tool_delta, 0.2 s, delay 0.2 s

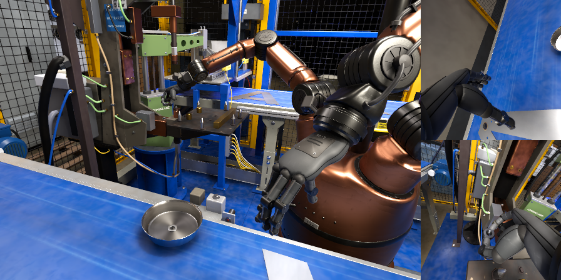R -196 294 1096, -38 87 -32, -64 0 77, 9, tips 14 24 90, 15 53 92, 5 38 55, -9 35 49. L 117 224 296, 0 100 0, 86 0 50, 81, tips 13 10 103, 18 -89 104, 3 -89 105, -11 -90 102. Camera 463, 1 38 92, 100 -2 0

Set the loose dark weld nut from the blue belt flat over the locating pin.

R427559462495500509496t500502499i500497499m500500500r500500500 L500500500
